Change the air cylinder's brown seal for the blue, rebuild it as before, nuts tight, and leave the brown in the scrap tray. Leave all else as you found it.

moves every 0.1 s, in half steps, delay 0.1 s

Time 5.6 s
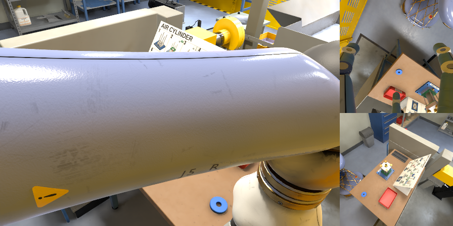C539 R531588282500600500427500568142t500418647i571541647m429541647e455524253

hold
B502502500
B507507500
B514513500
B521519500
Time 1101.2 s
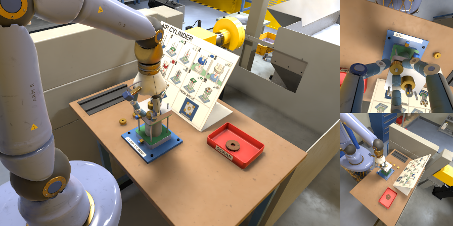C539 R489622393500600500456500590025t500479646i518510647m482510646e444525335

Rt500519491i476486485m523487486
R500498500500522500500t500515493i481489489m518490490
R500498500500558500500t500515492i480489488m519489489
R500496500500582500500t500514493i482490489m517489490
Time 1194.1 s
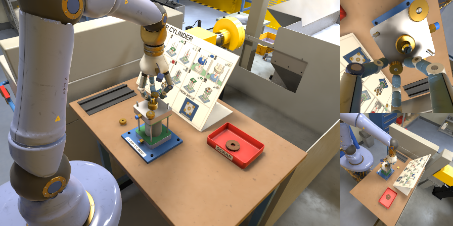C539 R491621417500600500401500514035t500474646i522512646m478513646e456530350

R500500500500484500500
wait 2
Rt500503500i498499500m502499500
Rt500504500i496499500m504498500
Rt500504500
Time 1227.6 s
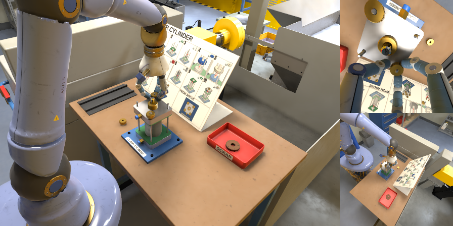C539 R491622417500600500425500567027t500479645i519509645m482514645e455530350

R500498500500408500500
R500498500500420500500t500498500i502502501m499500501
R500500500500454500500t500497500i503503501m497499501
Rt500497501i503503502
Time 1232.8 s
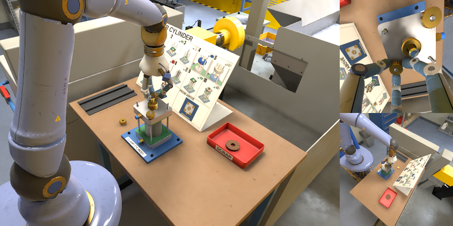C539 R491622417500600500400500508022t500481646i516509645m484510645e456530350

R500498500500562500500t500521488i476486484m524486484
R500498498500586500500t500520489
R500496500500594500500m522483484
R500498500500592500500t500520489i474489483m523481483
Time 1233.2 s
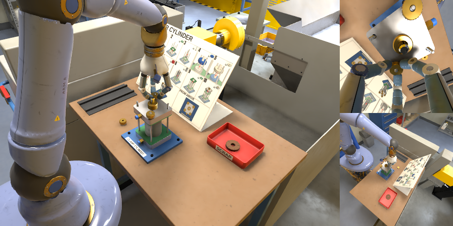C539 R491622417500600500416500554020t500482645i516507645m486512645e455530351

R500498500500590500500
R500498500500566500500
R500498500500528500500
R500498498500506500500i474490484m522480483
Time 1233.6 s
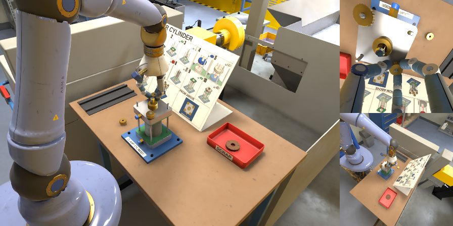C539 R491622417500600500457500590019t500482645i515507645m486511645e454530351

hold
Rt500519490i476490485m522482484
Rt500509496i488495494m511490494
R502498500t500499500i500499500m501500500
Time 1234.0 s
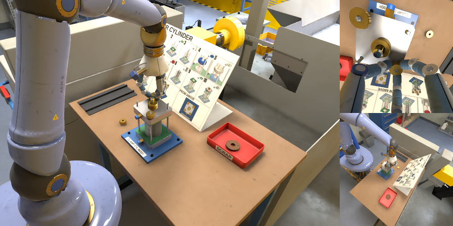C539 R491622417500600500457500590020t500482645i515508645m484511646e454530351

Ri501500500m500501500
Rt500499500i501500500m499501500
Rt500499499i501501499m499501499
Rt500497499i502501499m498501499
Rm498501499
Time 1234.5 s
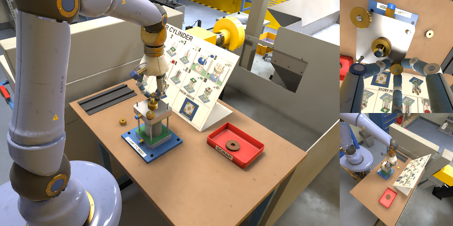C539 R491622417500600500457500590026t500479645i519509645m483513645e454530351

Ri501501500
R500500500500476500500t500499501i502502501m498500501
R500498500500438500500t500498501i502502501m497500501
R500498500500414500500t500498501i502503501m497500501
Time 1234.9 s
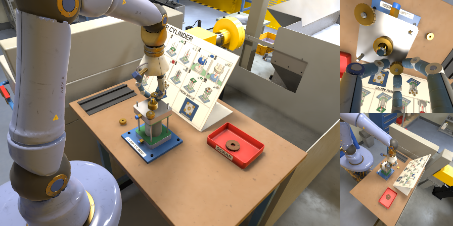C539 R491622417500600500438500579031t500476645i520511645m480513645e454530351

R500500500500406500500t500498501i502502501
R500500498500408500500m498500501
R500500498500410500500
R500500500500434500500
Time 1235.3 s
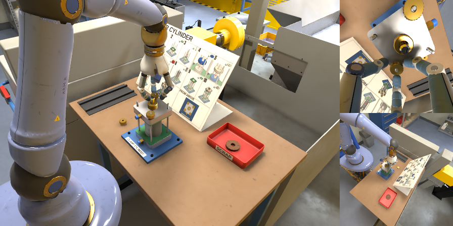C539 R492622417500600500402500520035t500474646i522512646m478513646e456530350

R500500500500472500500
hold
hold
R500500500500500500500
Rt500505500i496498500m504497500
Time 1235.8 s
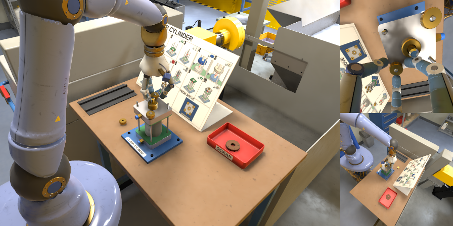C539 R492622417500600500400500508035t500474646i522512646m478513647e456530350

hold
Rt500505500i496498500m504497500
Rt500501500i499499500
Rt500510496i487492494m514492494
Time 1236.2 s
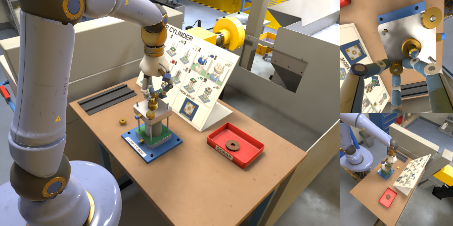C539 R492622417500600500400500508026t500480646i518510646m481511647e456530350

Rt500519491i477487486m524486486
R500500500500524500500t500512494i485492492m516491491
R500498500500562500500m516491491
R500498500500586500500t500510495m515491491
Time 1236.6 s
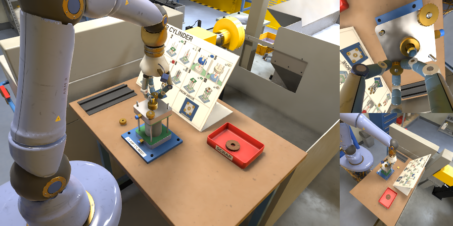C539 R491622417500600500404500529021t500482645i516508645m484510646e456530350

R500498498500594500500t500512495i484493492m516490491
R500498498500592500500t500513494i482492490m518489489
R500500500500590500500t500515493i480491489m520488488
R500500500500566500500t500514493i481491489m519489488
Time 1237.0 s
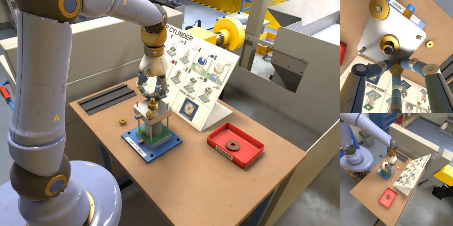C539 R491622417500600500446500584020t500483645i516508645m484510646e454530351

R500498500500528500500t500513494i482492490m518489489
Rt500510496i485494493m514491492
Rt500507497i488496495m511493494
R500500500500500500500i489496495
Rt500504499i495498498m505497498
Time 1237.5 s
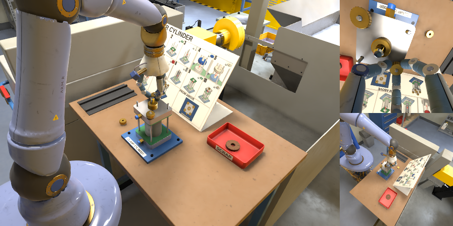C539 R491622417500600500457500590023t500481646i517509646m482510647e454530351

Rt500501500i500499500m501500500
Rt500499500i501500500m499500500
Rt500499500i501501500m499500500
Rt500498499i501501499m499501499
Rt500497499i502502499m498501499
Rt500496500i503502500m497502500
hold
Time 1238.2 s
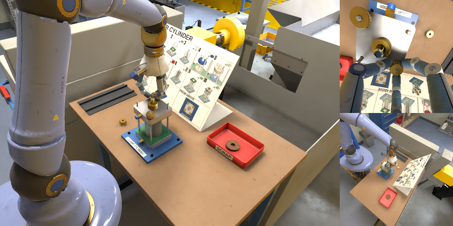C539 R491622417500600500457500590029t500478646i520510645m480512646e454530351

R500498498t500497501i502502501
Ri502502501
R500500500500476500500m499501500
R500500500500438500500t500499500
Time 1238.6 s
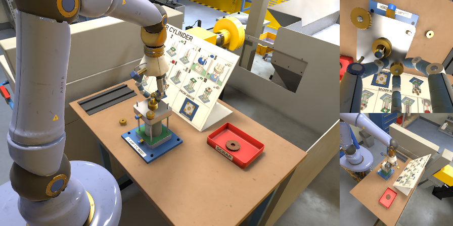C539 R491622417500600500451500587034t500475647i522512646m479513646e454530351

R500500500500414500500
R500500500500406500500
R500500500500408500500
R500500500500410500500
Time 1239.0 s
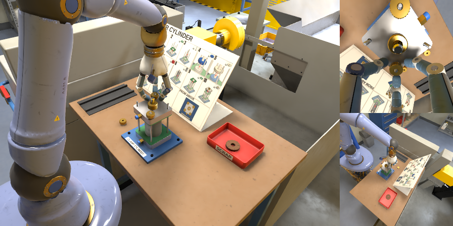C539 R491622417500600500407500536035t500474646i522513646m478513646e456530350

R500498500500434500500
R500498500500472500500
hold
hold
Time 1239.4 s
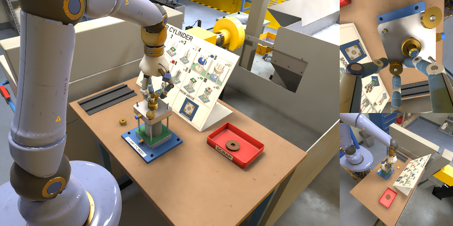C539 R491622417500600500400500508035t500474646i522513646m478513646e456530350

Rt500503500i498499500m502498500
Rt500505500i496498500m503498500
Rm503498500
Rt500504500i496498500m504498500
Rt500504498i495497498m505497498
Rt500516492i481489489m519489489
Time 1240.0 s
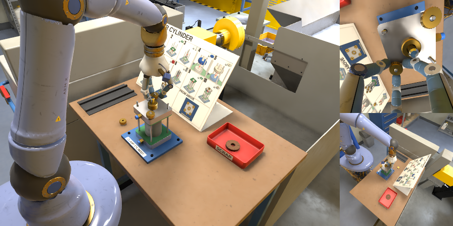C539 R491622417500600500400500508026t500480647i518510646m482511646e456530350

Rt500522488i474485482m527484482
Rm525485483
R500498498500508500500t500522488i475485482m526485482
R500498498500542500500
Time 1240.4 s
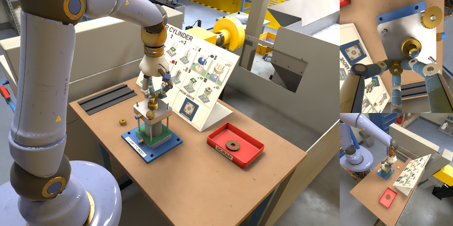C539 R491622417500600500400500509020t500482645i515509645m484509645e456530350

R500498500500576500500
R500498500500590500500t500523486i472485480m527481479
R500498500500594500500t500524486i470487479m526478478
R500496500500592500500t500523487i470488480m525477479
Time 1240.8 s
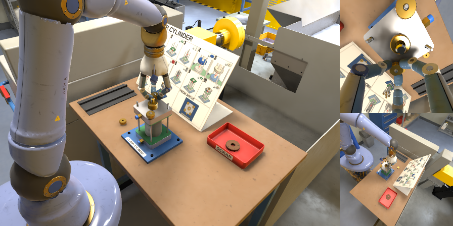C539 R491622417500600500420500561019t500483645i516506644m486513645e455530351

R500496500500582500500
R500498500500546500500
R502498500500514500500t500522487i471489480m524477479
R502496500500502500500t500519489i474492484m521478483
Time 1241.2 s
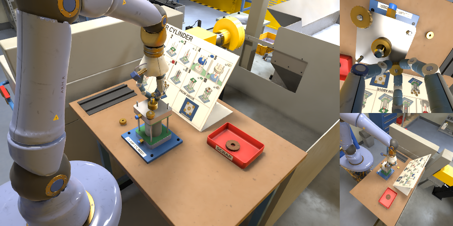C539 R491622417500600500457500590019t500483645i515506644m486512645e454530351

Rt500516492i478494488m516480487
Rt500513494i483494491m514486490
Rt500504499i495498498m505496498
R502498500t500500499i501499500m501501500
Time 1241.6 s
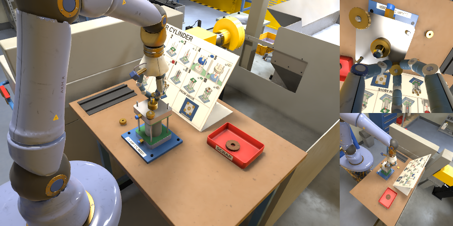C539 R491622417500600500457500590020t500482645i515507645m485511645e454530351

Rt500499500i501500500m500501500
Rt500499499i501500499m499501499
Rt500498499i501501499m498501499
Ri501501499
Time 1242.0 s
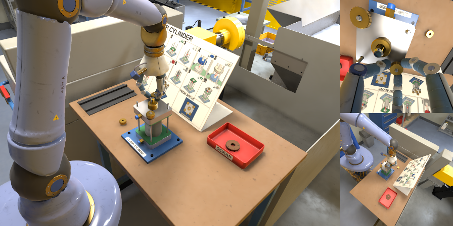C539 R491622417500600500457500590025t500479645i519508645m483513645e454530351

hold
R500500500500492500500
R500500500500458500500
R500500498500424500500t500498501i502502501m498500501
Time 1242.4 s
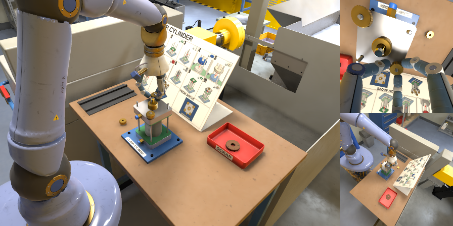C539 R491622417500600500445500583027t500478645i519509645m482514645e454530351

R500500498500410500500t500497501m497499501
R498498500500406500500t500497501i502503501
R498500500500406500500t500498501i502502501m497500501
R500500500500418500500i502502501m498500501
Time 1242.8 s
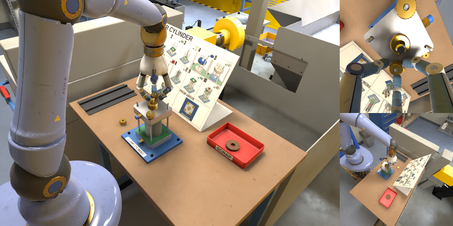C539 R491622417500600500404500528033t500475646i521511646m480513646e456530350

R500500500500454500500t500499501
R500500498500486500500
Rm499500500
hold
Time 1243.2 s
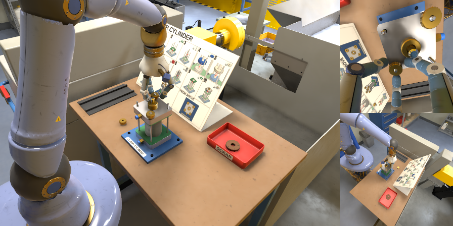C539 R491622417500600500400500508035t500474647i522512646m478513646e456530350

Rt500503500i498499500m503498500
Rt500505500i496498500m504497500
Rt500505500
Rt500504500i496498500m504498500
Rt500505498i495497498m506497498
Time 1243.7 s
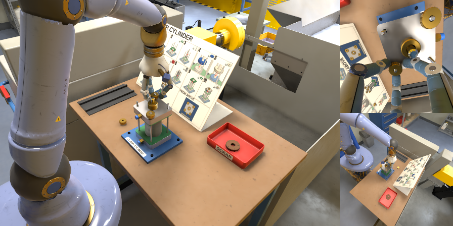C539 R491622417500600500400500508027t500479647i519510646m481511647e456530350

Rt500513494i484491492m517490491
R500500500500508500500
R500498500500542500500i488494494
R500498500500576500500t500513494i487494493m516490491
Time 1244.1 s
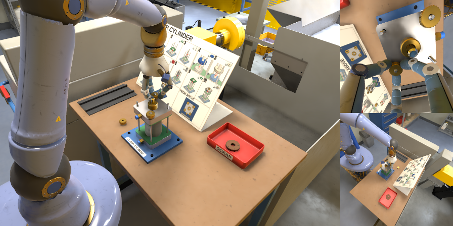C539 R491622417500600500402500521021t500481646i515508645m483510646e456530350

R500498498500592500500t500514493i484493491m518488489
R500498498500594500500t500515493i482492490m520487488
R500498500500592500500t500516492i481490489m522486486
R502498498500580500500t500518491i479489487m523485484
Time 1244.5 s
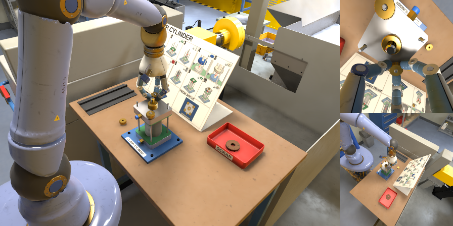C539 R491622417500600500439500579020t500482646i515508645m483510646e455530351

R502498498500548500500t500517491i480490487m523485485
Rt500516492i480490488m522486486
Rt500515493i481491489m520486487
Rt500514493
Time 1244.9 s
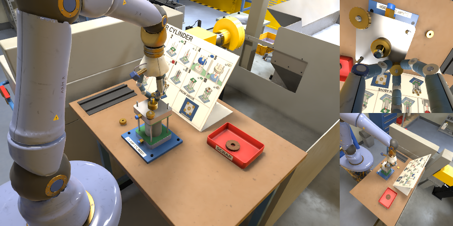C539 R491622417500600500457500590020t500483646i515508645m484510646e454530351

Rt500510495i487494493m514490492
Rt500503499i496498498m505497498
Rt500499500i501500500m500501500
Rt500499500i501500500m499500500
Rt500498500i501500500m498500500
R500500500t500498500i501500500
Rt500496500i502501500m497501500
hold
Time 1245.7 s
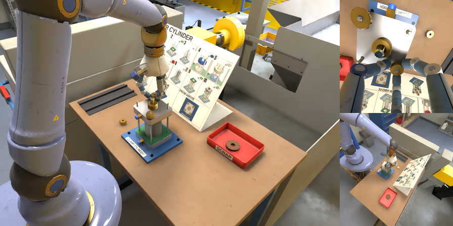C539 R491622417500600500457500590026t500479646i518510646m481512646e454530351

hold
Rt500498500i502501500
R500500500500492500500i502502501m499500500
R500500500500458500500t500498501i502502501
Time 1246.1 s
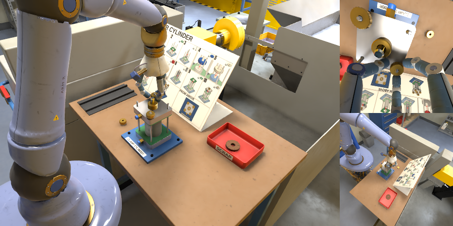C539 R491622417500600500455500589032t500476646i521511646m479513647e454530351

R500498500500424500500
R500498500500410500500
R498500500500406500500
R498500502500408500500
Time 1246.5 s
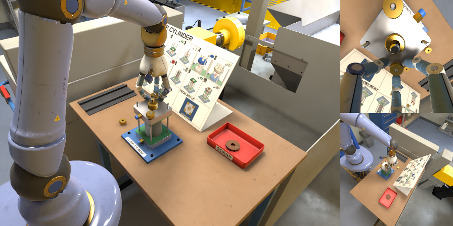C539 R491622417500600500410500544034t500475647i522512646m478513647e456530350

R500498502500420500500
R500498502500452500500
R500500500
Rm499500500
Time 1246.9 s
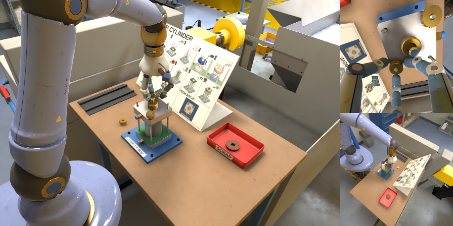C539 R491622417500600500400500507034t500475647i522512646m478513647e457530350

hold
Rt500504500i497499500m503498500
Rt500506500i496498500m504498500
Rm504498500
Rt500502499m502499499
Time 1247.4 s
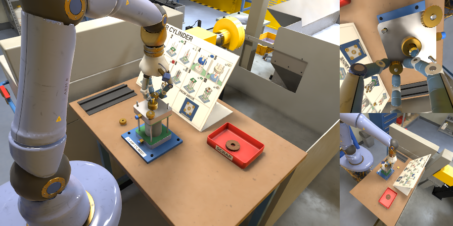C539 R491622417500600500400500508027t500479647i519511646m481511647e457530350

Rt500510496i489493495m512494495
Rt500517491i480488488m521488488
R498500500500508500500t500519490i479487486m521488487
R500498498500542500500i480488487m519489488
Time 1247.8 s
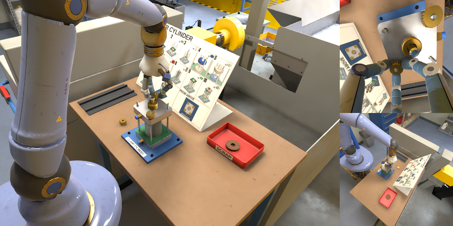C539 R491622417500600500401500510020t500481646i516509645m485509645e456530350

R500498498500576500500t500517491m518489489
R500498498500592500500t500519490i478487486m521488487
R498498500500594500500i478486485m521487486
R498498500500592500500t500520490
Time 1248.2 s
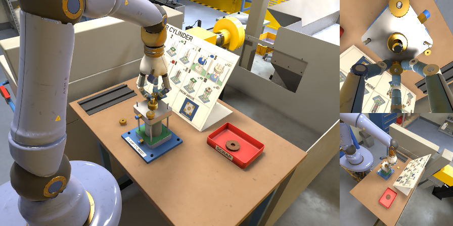C539 R491622417500600500426500568020t500482646i515510645m485509645e455530351

R498498500500580500500
R498498498500546500500i479487486m521488486
R498498498500516500500t500517491i480487487m520489487
Rt500515492i483488489m518491489
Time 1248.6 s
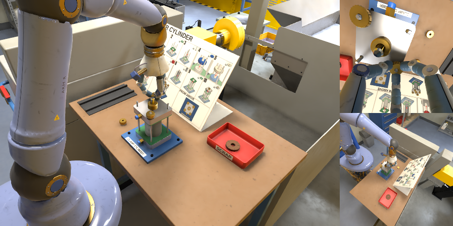C539 R491622417500600500457500591014t500485645i512509644m487507644e454530351

Rt500513494i486488491m516492491
Rt500511494i488490492m514493492
Rt500510495i489490493m513494493
Ri490491494m512495494
Rt500509496i491491494
R498498500t500506497i493494496m508496496
Rt500502499i498498499m503499499
Rt500499500i500501500m499500500
Rt500499500i501501500m499501500
Rt500499500i502501500m499501500
Rt500498500i502501500m499501500
Rt500496500i504502500m497502500
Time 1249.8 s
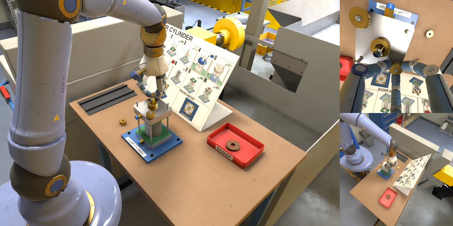C539 R491622417500600500457500590021t500481646i514511645m484508645e454530351

Ri503501500
Rt500497500m498502500
Rt500497500i503501501m497502501
R500500500500492500500i504501501m497503501
